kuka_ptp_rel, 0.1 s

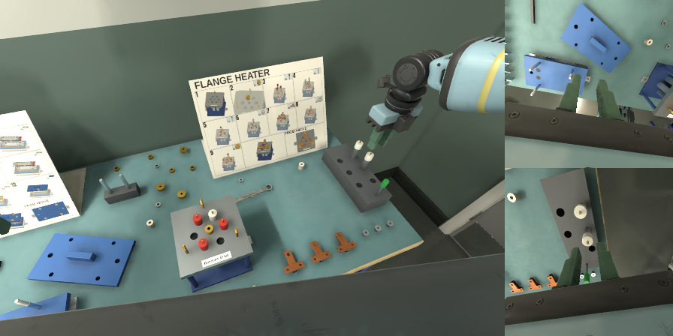R joints 114 49 -120 76 102 -70 9, 542 -404 159, 0 -1 -100, 23 -97 1, 25. L joints 128 83 -112 125 94 -90 54, 342 398 251, 0 0 -100, 22 -98 0, 26. Torso joints 494. Base. Head -7 50. Camera 121 -9 613, 63 -8 -77, -12 -99 0

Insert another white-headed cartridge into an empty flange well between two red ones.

R: PTP_REL {A1 -0.29, A2 -0.38, A3 -0.69, A4 -0.28, A5 0.30, A6 0.81, A7 -0.04}
L: PTP_REL {A1 -0.08, A2 0.00, A3 -0.06, A4 -0.09, A5 -0.03, A6 0.07, A7 -0.09}
